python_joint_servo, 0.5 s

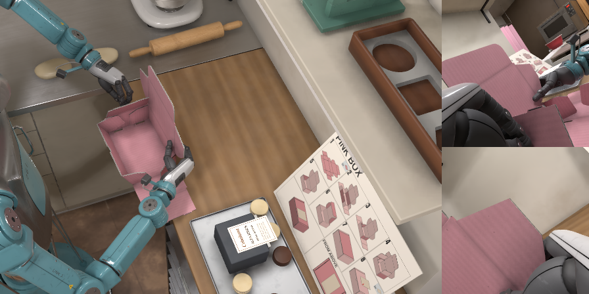R joints 24 20 -39 89 102 -13 12, 521 12 1011, 9 99 -6, 100 -9 4, 0, tips 17 38 124, 20 50 125, 6 50 125. L joints 103 74 -128 122 19 4 66, 422 185 1034, 19 -47 -86, -64 61 -47, 0, tips 12 -47 122, 21 -47 124, 4 -51 125. Torso joints 382. Base. Camera 242 -851 2353, 25 50 -83, 93 -37 6
right.servo_j([0.423, 0.349, -0.683, 1.547, 1.772, -0.221, 0.215])
right.gripper.move(0.000)
right.move_thumb(0.017, 0.038, 0.124)
right.move_index(0.020, 0.050, 0.125)
right.move_middle(0.006, 0.050, 0.125)
left.servo_j([1.797, 1.287, -2.233, 2.135, 0.337, 0.061, 1.153])
left.gripper.move(0.000)
left.move_thumb(0.012, -0.047, 0.122)
left.move_index(0.021, -0.047, 0.124)
left.move_middle(0.004, -0.051, 0.125)
torso.move(0.382)
base.move(0.000, 0.000, 0.000)

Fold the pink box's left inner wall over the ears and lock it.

right.servo_j([0.422, 0.349, -0.685, 1.544, 1.770, -0.219, 0.216])
right.move_thumb(0.020, 0.066, 0.111)
right.move_index(0.019, 0.031, 0.116)
right.move_middle(0.005, 0.040, 0.120)
left.servo_j([1.720, 1.314, -2.162, 2.162, 0.344, 0.029, 1.138])
left.gripper.move(0.025)
left.move_thumb(0.014, -0.016, 0.125)
left.move_index(0.022, -0.076, 0.128)
left.move_middle(0.004, -0.077, 0.127)
